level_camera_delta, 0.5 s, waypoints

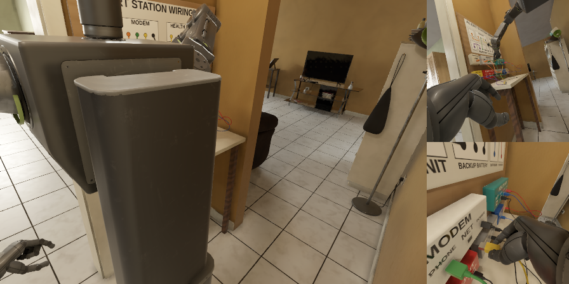R -248 326 1032, -43 81 39, 69 2 72, 4, tips 12 28 105, 14 50 107, 5 38 53, -9 36 47, -18 35 42. L -402 555 394, 59 63 51, 2 61 -79, 17, tips 12 -19 104, 13 -60 106, 6 -37 62, -8 -34 55, -18 -33 50. Base. Camera 1386, 3 44 90, 100 -7 0

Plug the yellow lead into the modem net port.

R498498504500503500496t504523491i504477491m500500500r500500500l500500500 L500500499500500500501t500500500i500500500m500500500r500500500l500499499 B500501500
